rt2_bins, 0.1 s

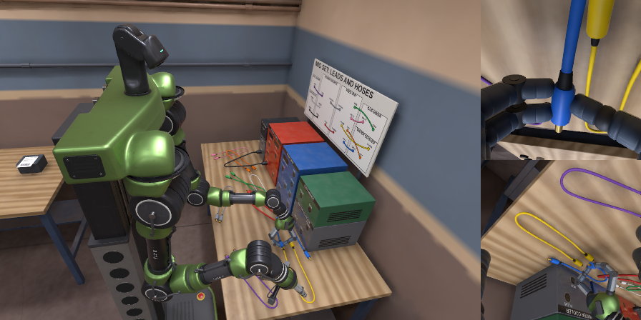R 432 -267 222, 24 30 -93, -78 62 0, 126, tips 0 -75 145, 12 74 147, -12 74 147. L 536 -9 68, -17 -39 -90, 98 -19 -11, 11, tips 0 15 127, 12 -13 130, -12 -13 130. Base. Camera 156 -703 1061, 19 80 -56, 98 -20 4

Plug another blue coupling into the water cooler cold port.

0 128 128 128 128 128 128 0 128 128 128 128 128 128 128 128 128 128 130 135 119 128 131 255 128 128 128 128 128 128 128 128 128 128 128 128
